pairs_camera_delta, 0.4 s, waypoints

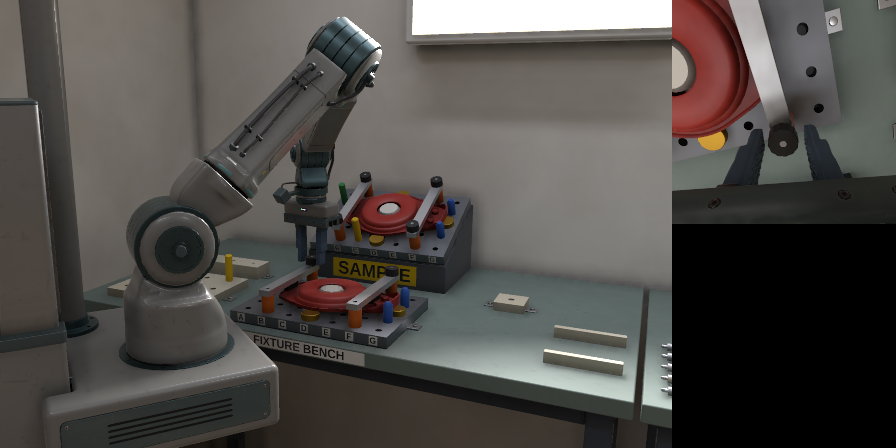R -52 70 1408, 0 98 22, -82 -13 56, 38. Base. Camera 455, 0 -98 -22

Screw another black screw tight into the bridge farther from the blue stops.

position x=+1 y=+1 z=+0 rotation rx=-0.1 ry=-52.1 rz=-11.9 | base forward=+0 left=+0 turn_left=+0.0
